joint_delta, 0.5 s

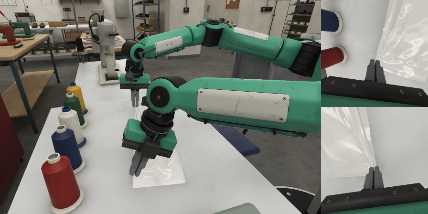R joints 108 38 -117 61 -71 81 -61, 752 -392 902, 4 -1 -100, 98 -19 4, 2. L joints 101 0 -108 48 -84 66 -52, 820 -32 903, 37 -7 -93, -91 18 -38, 2. Torso joints 504. Camera 865 319 1250, -26 -85 -45, -95 30 0

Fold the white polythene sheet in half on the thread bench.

R473485504463489465488502 L473477495447481462477504
